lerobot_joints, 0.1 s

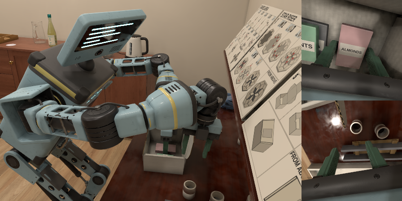R joints 140 27 -91 61 102 -106 -61, 626 -231 195, -10 -1 -99, 99 11 -10, 56. L joints 135 12 -108 92 -80 74 -96, 505 7 19, 0 0 -100, -10 99 0, 61. Torso joints 281. Base. Camera 609 -874 669, -18 88 -43, 98 22 4
{"right_j1.pos": 140.0, "right_j2.pos": 27.0, "right_j3.pos": -91.4, "right_j4.pos": 61.1, "right_j5.pos": 102.4, "right_j6.pos": -106.3, "right_j7.pos": -60.6, "right_grip.pos": 51, "left_j1.pos": 135.3, "left_j2.pos": 11.6, "left_j3.pos": -108.2, "left_j4.pos": 92.4, "left_j5.pos": -80.2, "left_j6.pos": 73.6, "left_j7.pos": -96.2, "left_grip.pos": 56, "t1.pos": 281.3, "forward.pos": 0.0, "left.pos": 0.0, "turn_left.pos": 0.0}

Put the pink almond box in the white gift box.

{"right_j1.pos": 140.0, "right_j2.pos": 27.0, "right_j3.pos": -91.4, "right_j4.pos": 61.0, "right_j5.pos": 102.4, "right_j6.pos": -106.3, "right_j7.pos": -60.6, "right_grip.pos": 51, "left_j1.pos": 136.3, "left_j2.pos": 12.0, "left_j3.pos": -107.3, "left_j4.pos": 92.5, "left_j5.pos": -79.2, "left_j6.pos": 74.8, "left_j7.pos": -96.6, "left_grip.pos": 56, "t1.pos": 281.3, "forward.pos": -0.1, "left.pos": 0.0, "turn_left.pos": 0.0}
